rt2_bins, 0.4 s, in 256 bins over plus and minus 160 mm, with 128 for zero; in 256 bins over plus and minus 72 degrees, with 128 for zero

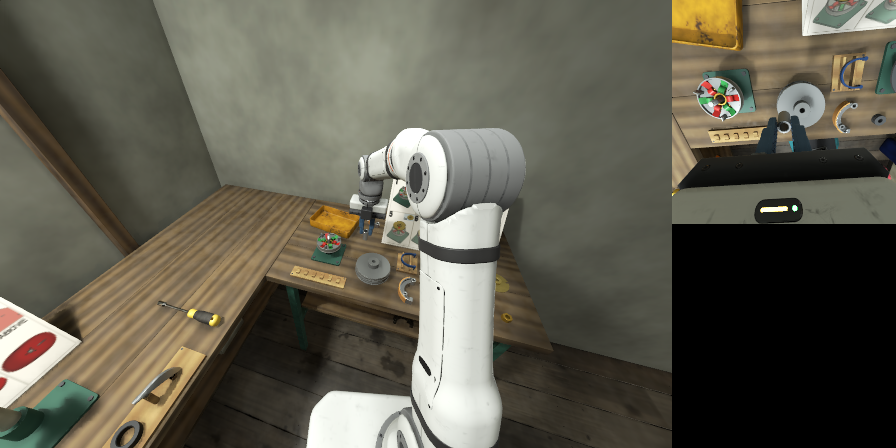R 583 92 169, -1 -1 -100, -22 -98 1, 19. Base. Camera 9 156 662, 77 5 -63, 7 -100 0

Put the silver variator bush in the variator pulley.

0 154 187 132 128 128 128 255 128 128 128
